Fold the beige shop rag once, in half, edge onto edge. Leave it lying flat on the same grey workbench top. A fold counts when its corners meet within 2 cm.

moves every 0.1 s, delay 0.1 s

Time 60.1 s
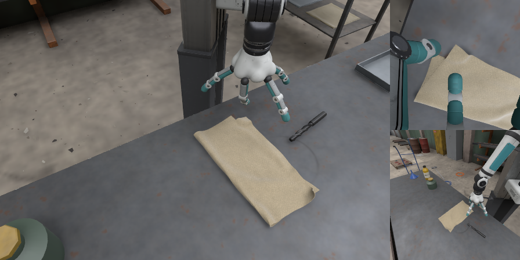C550 R532628384500600500510500401095t500461647i611464630m569595630r494508647l389464630e539477435

hold
hold
R501500500
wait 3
Rt500492500
hold
hold
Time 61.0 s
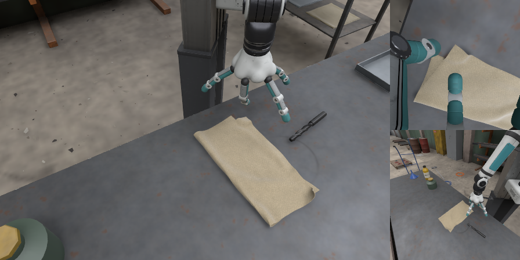C550 R532628384500600500510500400096t500459647i611464630m569595630r494508647l389464630e539478435

hold
hold
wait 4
R504508483500494500500
R508516468500489500500
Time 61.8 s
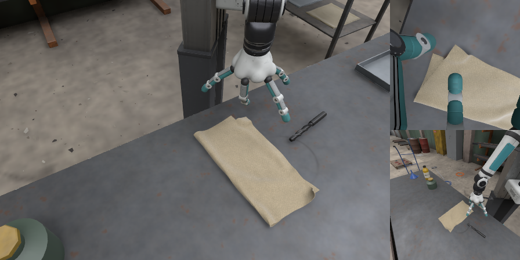C550 R532628384500600500510500400100t500453647i611464630m569595630r494508647l389464630e539478435

R508523469500488500500
R505525479499490500500
R503524490499494500500
R501521498
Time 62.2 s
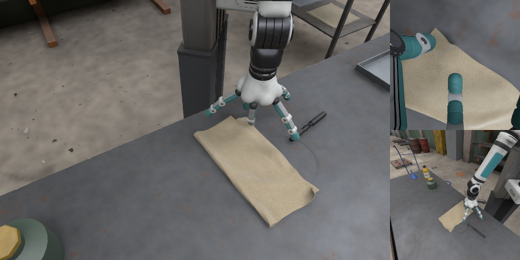C550 R535637372500600500526500403100t500453647i611464630m569595630r494508647l389464630e539486422

R500512502
hold
R500499501
hold
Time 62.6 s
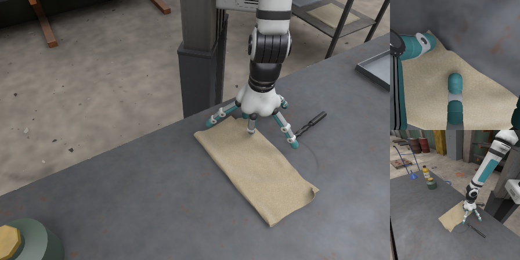C550 R535643371500600500527500404100t500453647i611464630m569595630r494508647l389464630e539489417

R500500501
R500501501
R500503501
hold
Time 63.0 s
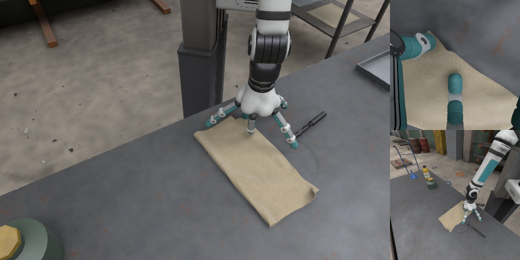C550 R535643371500600500527500404100t500453647i611464630m569595630r494508647l389464630e539490417

R500502501
hold
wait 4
Rt500515502r501498500
Rt500512504
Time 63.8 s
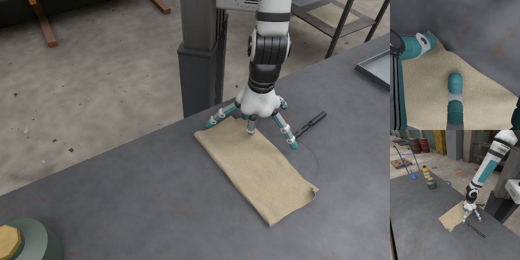C550 R535644371500600500527500404099t500454647i611464630m569595630r495507646l389464630e539490417

Rt500512503r501498499
Rt500513502
Rt500516500
Rt500518497
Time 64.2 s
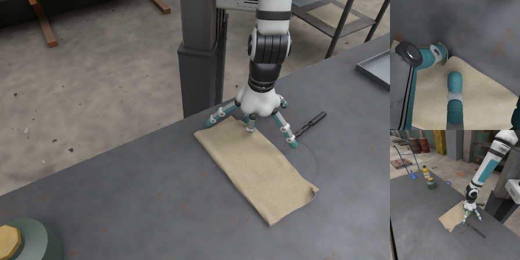C550 R535643372500600501527501404084t500473650i611464630m569595630r496505645l389464630e539490417

Rt500520494
Rt500516494
hold
Rt500508496
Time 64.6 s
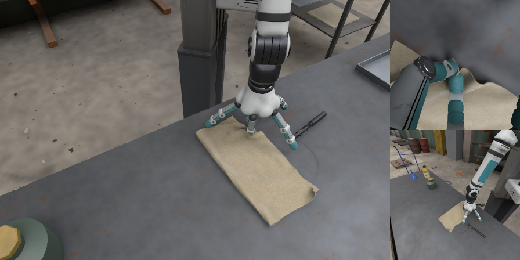C550 R535644371500600500527500404073t500492646i611464630m569595630r497507646l389464630e539490417

hold
hold
R501498500
R500496501
R497493502500497500500
